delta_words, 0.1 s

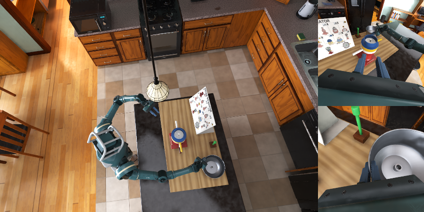R 320 1875 253, 55 70 46, 74 -15 -66, 6. L -126 1567 614, 68 50 -54, -63 0 -78, 29. Base. Camera 2900, -6 91 40, 100 7 0

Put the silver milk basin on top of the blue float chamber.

R up 8 tipaway 0 close 5 L right 0 B500500500
